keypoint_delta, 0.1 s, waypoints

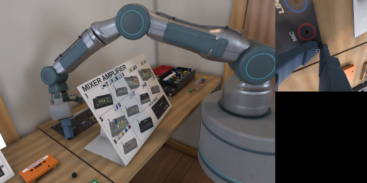R -313 465 606, 12 94 -31, 34 -33 -88, 11. Base. Camera 1282, -3 43 90, 100 7 0

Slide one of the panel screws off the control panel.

R501504499500502503503499495 B500500500
